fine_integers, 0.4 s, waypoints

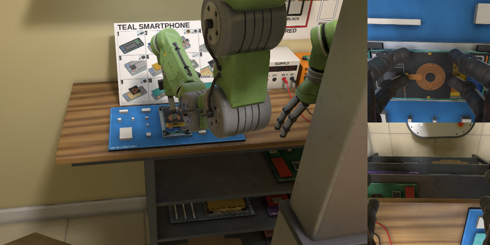R 238 -81 139, 0 0 -100, 0 100 0, 126, tips 18 -74 147, 18 74 147, -18 74 147, -18 -74 147. L 507 228 47, -1 -16 -99, -100 4 0, 43, tips 18 30 147, 18 -29 147, -18 -33 147, -18 33 147. Camera -478 405 691, 81 -16 -56, -18 -98 2
23784,-8067,13916,-1,-31397,10,12610,1842,-7384,14667,1842,7365,14673,-1842,7365,14673,-1842,-7366,14673,50732,22815,4663,20933,-21803,1670,4339,1842,2990,14681,1842,-2949,14665,-1842,-3269,14694,-1842,3257,14703

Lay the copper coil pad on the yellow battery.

23796,-8063,13914,-1,-31408,8,12610,1842,-7381,14669,1842,7362,14675,-1842,7362,14675,-1842,-7362,14675,50735,22814,4630,20922,-21796,1664,6941,1842,4281,14682,1842,-4321,14666,-1842,-2467,14383,-1842,2367,14340
